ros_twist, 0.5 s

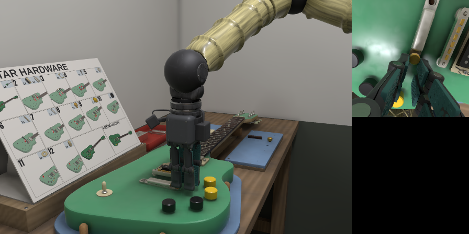R 673 -79 74, 0 -1 -100, -12 -99 1, 16. Base. Camera 469 568 379, 32 -92 -24, -94 -33 0

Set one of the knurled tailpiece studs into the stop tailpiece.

twist: {linear: {x: 0.000, y: 0.000, z: -0.002}, angular: {x: 0.01, y: 0.01, z: 0.01}}
gripper: {position: 0.026}
cmd_vel: {linear: {x: 0.000, y: 0.000}, angular: {z: 0.000}}
